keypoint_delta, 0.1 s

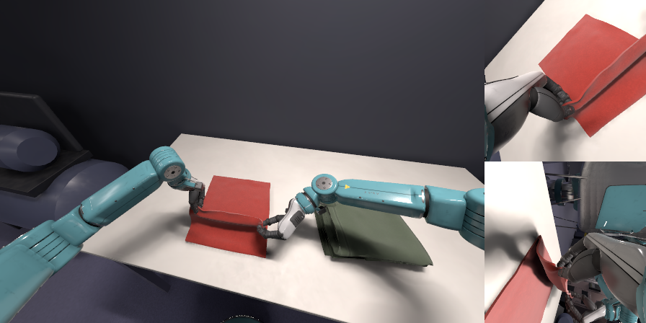R 69 503 244, -70 66 28, -40 -5 -91, 0, tips 11 40 124, 21 52 125, 4 56 126. L -157 494 304, -4 91 -41, -22 -41 -88, 0, tips 16 -40 124, 21 -54 125, 4 -55 125. Base. Head 0 42. Camera 1386, 0 67 74, 100 0 0

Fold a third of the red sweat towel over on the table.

R500510517505507495504506496t506519493i499490496m501492496 L505515515496500502495500502t501483493i499512495m500505497 B500500500
